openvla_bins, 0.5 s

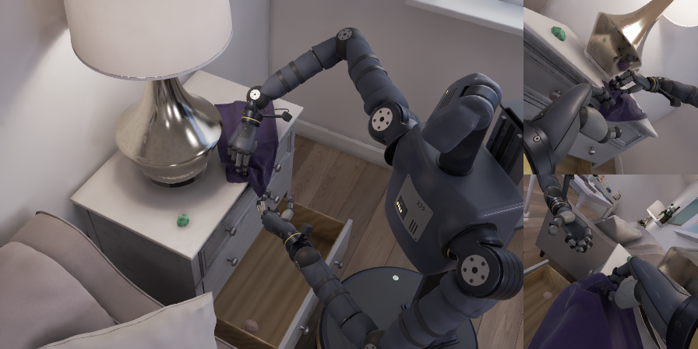R -56 -16 1683, -15 83 54, -30 48 -82, 0, tips 16 42 122, 23 55 125, 6 54 124, -9 41 59, -21 40 54. L 49 65 1620, 13 -72 68, 99 15 -3, 44, tips 15 -17 124, 24 -77 125, 6 -76 125, -10 -41 66, -22 -39 60. Camera 2007, 1 -66 -75

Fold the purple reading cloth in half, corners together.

128 124 131 127 149 148 9 127 126 129 128 128 128 128 128 129 128 129 131 128 127 130 128 128 128 128 128 128 118 128 128 128 128 128 128 128 128 128 128 128 128 128 128 128
